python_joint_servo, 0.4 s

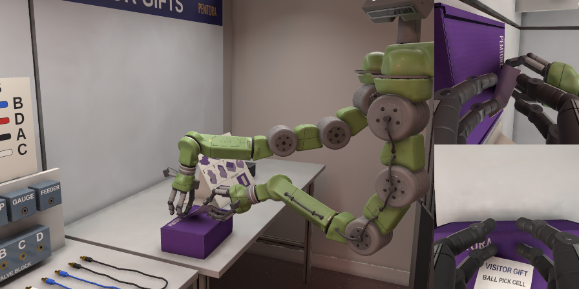R joints -10 50 18 25 145 99 -98, 728 -99 104, 21 -4 -98, -20 -98 0, 23, tips 18 -20 147, 18 20 147, -18 19 146, -18 -21 146. L joints -34 -8 23 94 136 53 17, 602 -49 148, 91 -19 -37, 36 -8 93, 22, tips 18 19 146, 18 -19 146, -18 -18 146, -18 19 146. Torso joints 715. Base. Camera 304 1286 635, 20 -96 -20, -98 -20 0
right.servo_j([-0.180, 0.880, 0.319, 0.438, 2.534, 1.730, -1.716])
right.gripper.move(0.023)
right.move_thumb(0.018, -0.020, 0.147)
right.move_index(0.018, 0.020, 0.147)
right.move_middle(-0.018, 0.019, 0.146)
right.move_ring(-0.018, -0.021, 0.146)
left.servo_j([-0.597, -0.143, 0.394, 1.636, 2.372, 0.929, 0.289])
left.gripper.move(0.022)
left.move_thumb(0.018, 0.019, 0.146)
left.move_index(0.018, -0.019, 0.146)
left.move_middle(-0.018, -0.018, 0.146)
left.move_ring(-0.018, 0.019, 0.146)
torso.move(0.715)
base.move(0.000, 0.000, 0.000)

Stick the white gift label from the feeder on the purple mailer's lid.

right.servo_j([-0.180, 0.880, 0.303, 0.437, 2.541, 1.711, -1.706])
right.move_middle(-0.018, 0.023, 0.148)
right.move_ring(-0.018, -0.024, 0.148)
left.servo_j([-0.548, -0.177, 0.413, 1.669, 2.441, 0.924, 0.219])
left.move_thumb(0.018, 0.018, 0.146)
left.move_middle(-0.018, -0.016, 0.145)
